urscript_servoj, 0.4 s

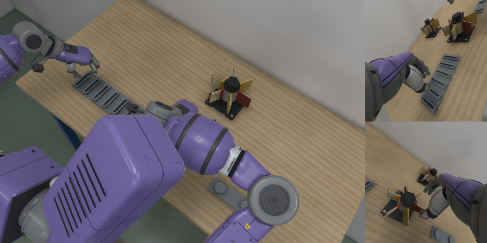R joints 140 18 -88 114 72 -94 96, 470 42 1026, 0 0 -100, 100 -2 0, 57, tips 13 11 124, 24 82 125, 7 84 125, -10 40 62. L joints 83 96 -44 105 112 -63 -28, 447 407 980, 0 0 -100, -81 58 0, 23, tips 15 -28 124, 24 -65 125, 7 -66 125, -10 -40 66. Torso joints 354. Base. Camera 115 -203 1852, 39 26 -88, 60 -80 3
servoj([2.4421, 0.3079, -1.5366, 1.9817, 1.2632, -1.6475, 1.6711]) # right
rq_move(104) # right
set_thumb([0.013, 0.011, 0.124]) # right
set_index([0.024, 0.082, 0.125]) # right
set_middle([0.007, 0.084, 0.125]) # right
set_ring([-0.010, 0.040, 0.062]) # right
servoj([1.4429, 1.6722, -0.7616, 1.8289, 1.9519, -1.0925, -0.4854]) # left
rq_move(195) # left
set_thumb([0.015, -0.028, 0.124]) # left
set_index([0.024, -0.065, 0.125]) # left
set_middle([0.007, -0.066, 0.125]) # left
set_ring([-0.010, -0.040, 0.066]) # left
set_torso([0.354])
set_base([0.000, 0.000, 0.0000])

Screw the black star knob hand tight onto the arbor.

servoj([2.3738, 0.6989, -1.4313, 2.2364, 1.2998, -1.4818, 1.2522]) # right
rq_move(96) # right
set_thumb([0.015, 0.009, 0.124]) # right
set_index([0.024, 0.084, 0.125]) # right
set_middle([0.006, 0.084, 0.126]) # right
set_ring([-0.010, 0.041, 0.065]) # right
servoj([1.4419, 1.6724, -0.7630, 1.8297, 1.9505, -1.0909, -0.4852]) # left
set_thumb([0.015, -0.027, 0.124]) # left
set_index([0.024, -0.066, 0.125]) # left
set_torso([0.355])
set_base([0.000, 0.000, -0.0003])
